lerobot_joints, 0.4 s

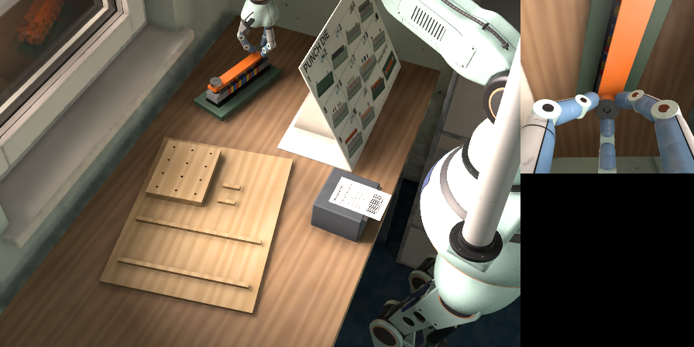R joints 6 68 47 1 62 8, 677 -70 90, -1 0 -100, 97 -25 -1, 23, tips 0 -19 147, 16 9 146, -17 10 146. Torso joints 322. Base. Camera -207 958 1149, 43 -50 -75, -75 -66 1
{"j1.pos": 5.9, "j2.pos": 67.5, "j3.pos": 47.3, "j4.pos": 0.5, "j5.pos": 61.9, "j6.pos": 8.2, "grip.pos": 16, "thumb_x.pos": 0.0, "thumb_y.pos": -19.2, "thumb_z.pos": 146.5, "index_x.pos": 16.4, "index_y.pos": 9.1, "index_z.pos": 146.1, "middle_x.pos": -17.3, "middle_y.pos": 9.9, "middle_z.pos": 146.4, "t1.pos": 322.2, "forward.pos": 0.0, "left.pos": 0.0, "turn_left.pos": 0.0}

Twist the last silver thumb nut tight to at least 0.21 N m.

{"j1.pos": 6.1, "j2.pos": 67.5, "j3.pos": 47.2, "j4.pos": 0.7, "j5.pos": 62.1, "j6.pos": 56.5, "grip.pos": 6, "thumb_x.pos": 0.0, "thumb_y.pos": -4.6, "thumb_z.pos": 139.9, "index_x.pos": -1.7, "index_y.pos": 2.2, "index_z.pos": 136.2, "middle_x.pos": -1.3, "middle_y.pos": -2.4, "middle_z.pos": 136.3, "t1.pos": 322.2, "forward.pos": -0.1, "left.pos": 0.1, "turn_left.pos": 0.0}
